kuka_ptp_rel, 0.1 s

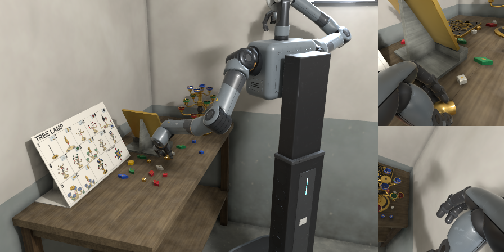R joints 26 94 27 128 104 -97 40, 422 -291 643, 0 1 -100, 99 16 1, 58, tips 17 10 123, 27 84 124, 6 84 124, -13 40 66. L joints -28 40 7 99 81 -41 -12, 381 422 45, 6 -49 -87, -99 -13 0, 19, tips 16 -28 123, 25 -59 124, 6 -67 124, -14 -43 56. Torso joints 829. Base. Camera -1132 1182 810, 81 -48 -34, -51 -86 -2

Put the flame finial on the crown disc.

R: PTP_REL {A1 -0.09, A2 -0.17, A3 0.19, A4 0.03, A5 -0.06, A6 -0.16, A7 -0.02}
R: GRIP(57.3)
L: PTP_REL {A1 -1.11, A2 -0.48, A3 -1.18, A4 2.68, A5 -8.42, A6 1.09, A7 5.10}
L: GRIP(4.0)
